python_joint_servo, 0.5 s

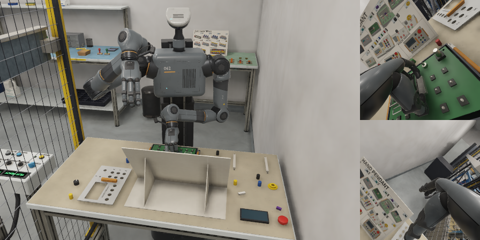R joints 60 55 -18 115 61 -110 49, 571 -206 448, 0 0 -100, 100 0 0, 96, tips 17 -13 122, 29 106 123, 6 107 125, -18 107 121. L joints 1 9 -70 113 -32 -91 58, 346 -67 31, 3 10 -100, -99 11 -2, 23, tips 17 -19 108, 26 -72 109, 6 -45 64, -14 -43 56. Torso joints 695. Camera 1590 -121 863, -89 7 -45, 8 100 0
right.servo_j([1.053, 0.963, -0.318, 2.009, 1.056, -1.923, 0.854])
right.gripper.move(0.096)
right.move_thumb(0.017, -0.013, 0.122)
right.move_index(0.029, 0.106, 0.123)
right.move_middle(0.006, 0.107, 0.125)
right.move_ring(-0.018, 0.107, 0.121)
left.servo_j([0.022, 0.151, -1.226, 1.970, -0.562, -1.595, 1.013])
left.gripper.move(0.023)
left.move_thumb(0.017, -0.019, 0.108)
left.move_index(0.026, -0.072, 0.109)
left.move_middle(0.006, -0.045, 0.064)
left.move_ring(-0.014, -0.043, 0.056)
torso.move(0.695)

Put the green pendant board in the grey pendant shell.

left.servo_j([0.017, 0.162, -1.228, 1.960, -0.561, -1.573, 1.019])
left.gripper.move(0.008)
left.move_thumb(0.020, -0.034, 0.104)
left.move_index(0.025, -0.057, 0.103)
left.move_middle(0.006, -0.045, 0.063)
left.move_ring(-0.013, -0.042, 0.057)
